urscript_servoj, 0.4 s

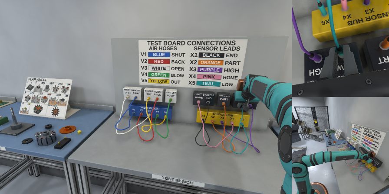R joints 12 6 91 5 40 -8, 853 -151 189, 67 -8 -73, 12 99 0, 12. Base. Camera -131 249 563, 94 14 -33, 14 -99 -1
servoj([0.2053, 0.0971, 1.5942, 0.0919, 0.7034, -0.1364])
rq_move(226)
set_base([0.000, 0.000, 0.0000])

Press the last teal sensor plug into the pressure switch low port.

servoj([0.2039, 0.1081, 1.5807, 0.0904, 0.7050, -0.1339])
rq_move(254)
set_base([0.000, 0.000, 0.0001])
